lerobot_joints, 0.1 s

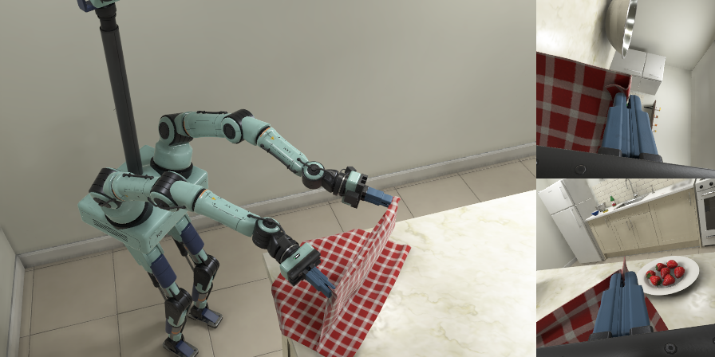R joints -7 53 -8 44 -116 22 -65, 770 -267 1141, 94 -31 -10, -33 -93 -17, 2. L joints -18 59 -14 45 -114 21 19, 774 111 1109, 98 14 -14, 14 2 99, 2. Torso joints 328. Camera 1092 -1016 2235, -40 63 -67, 86 50 -4
{"right_j1.pos": -6.5, "right_j2.pos": 53.1, "right_j3.pos": -8.1, "right_j4.pos": 44.1, "right_j5.pos": -116.2, "right_j6.pos": 22.1, "right_j7.pos": -64.5, "right_grip.pos": 3, "left_j1.pos": -18.4, "left_j2.pos": 58.9, "left_j3.pos": -13.6, "left_j4.pos": 45.2, "left_j5.pos": -114.0, "left_j6.pos": 21.1, "left_j7.pos": 18.8, "left_grip.pos": 2, "t1.pos": 328.1}

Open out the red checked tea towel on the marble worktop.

{"right_j1.pos": -3.5, "right_j2.pos": 47.6, "right_j3.pos": 0.3, "right_j4.pos": 51.3, "right_j5.pos": -88.2, "right_j6.pos": 26.0, "right_j7.pos": -95.4, "right_grip.pos": 0, "left_j1.pos": -14.3, "left_j2.pos": 55.2, "left_j3.pos": -0.3, "left_j4.pos": 46.8, "left_j5.pos": -81.0, "left_j6.pos": 27.5, "left_j7.pos": -22.1, "left_grip.pos": 0, "t1.pos": 328.2}
